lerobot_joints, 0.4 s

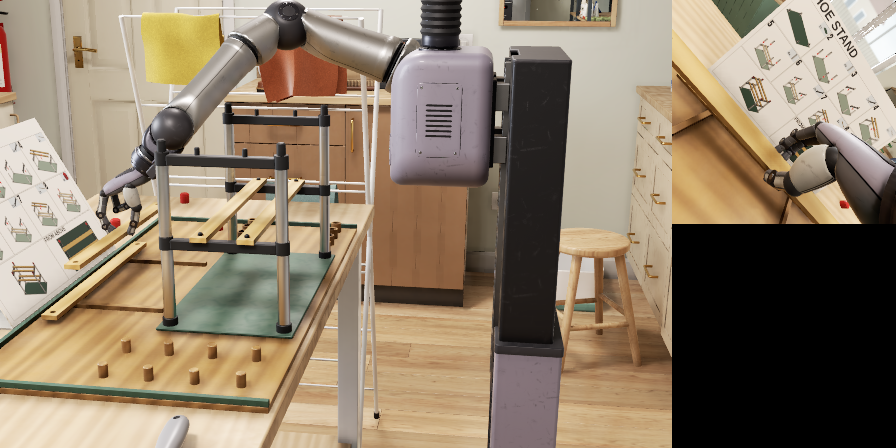R joints 115 1 41 81 -99 -41 90, 591 53 111, 0 0 -100, 100 0 0, 21, tips 12 23 105, 20 57 105, 5 57 105, -8 34 49. Torso joints 839. Base. Camera -18 1513 556, 15 -95 -27, -99 -16 0
{"j1.pos": 114.8, "j2.pos": 1.0, "j3.pos": 41.4, "j4.pos": 81.1, "j5.pos": -98.7, "j6.pos": -40.8, "j7.pos": 89.8, "grip.pos": 27, "thumb_x.pos": 12.3, "thumb_y.pos": 23.2, "thumb_z.pos": 104.6, "index_x.pos": 19.5, "index_y.pos": 57.1, "index_z.pos": 105.2, "middle_x.pos": 5.1, "middle_y.pos": 57.4, "middle_z.pos": 105.2, "ring_x.pos": -8.3, "ring_y.pos": 33.7, "ring_z.pos": 48.8, "t1.pos": 838.9, "forward.pos": 0.0, "left.pos": 0.0, "turn_left.pos": 0.0}

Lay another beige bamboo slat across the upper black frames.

{"j1.pos": 122.4, "j2.pos": 4.9, "j3.pos": 46.6, "j4.pos": 84.1, "j5.pos": -90.8, "j6.pos": -46.3, "j7.pos": 81.5, "grip.pos": 9, "thumb_x.pos": 13.5, "thumb_y.pos": 35.3, "thumb_z.pos": 101.2, "index_x.pos": 18.8, "index_y.pos": 50.4, "index_z.pos": 103.5, "middle_x.pos": 4.9, "middle_y.pos": 51.6, "middle_z.pos": 103.3, "ring_x.pos": -8.3, "ring_y.pos": 34.7, "ring_z.pos": 48.0, "t1.pos": 839.3, "forward.pos": 0.1, "left.pos": 0.0, "turn_left.pos": 0.0}
